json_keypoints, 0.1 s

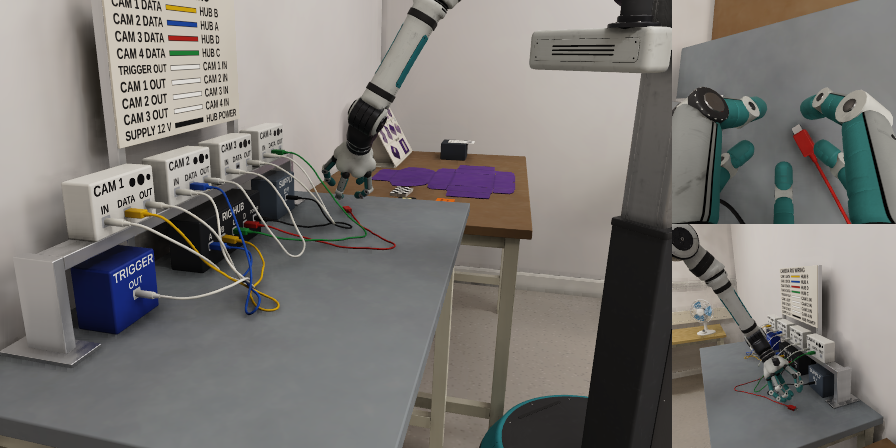R 479 489 72, 63 -16 -76, -73 19 -65, 59, tips 0 -38 147, 35 -12 147, 22 30 147, -22 30 147, -36 -12 147. Base. Camera -789 1200 401, 84 -45 -29, -47 -88 0
{"arm": {"points": [402.7, 507.7, 162.7, 507.7, 481.2, 97.6, 449.8, 496.1, 46.1], "thumb": [0.0, -37.7, 146.9], "index": [35.2, -11.6, 146.9], "middle": [22.2, 29.8, 147.0], "ring": [-22.2, 30.2, 146.8], "little": [-35.6, -11.6, 146.8]}, "base": [0.0, 0.0, 0.000]}

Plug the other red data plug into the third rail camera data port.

{"arm": {"points": [402.9, 507.2, 157.3, 507.8, 481.7, 91.9, 450.3, 495.9, 41.0], "thumb": [0.0, -36.2, 146.9], "index": [34.6, -11.5, 146.9], "middle": [21.8, 29.7, 146.9], "ring": [-21.2, 29.4, 146.7], "little": [-34.7, -11.1, 146.7]}, "base": [0.1, 0.0, 0.000]}
